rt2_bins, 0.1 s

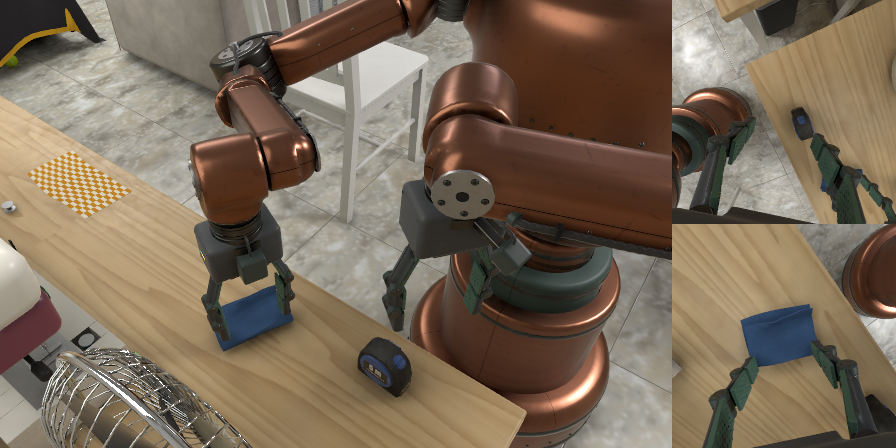R 654 -226 792, 0 0 -100, -91 42 0, 82. L 574 12 916, 1 0 -100, 78 -62 1, 85. Camera 971 173 1466, -56 -43 -71, -61 80 -1

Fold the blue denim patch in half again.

0 128 128 124 128 128 128 103 128 128 128 128 128 128 98
